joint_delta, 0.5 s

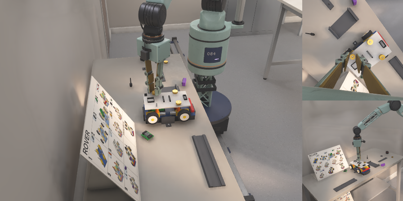R joints 32 47 77 0 56 -163, 814 -482 125, 0 0 -100, 75 67 0, 30. Torso joints 104. Base. Camera 1847 -574 798, -81 6 -58, 9 100 -3

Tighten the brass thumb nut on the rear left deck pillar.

R500500501500499569480
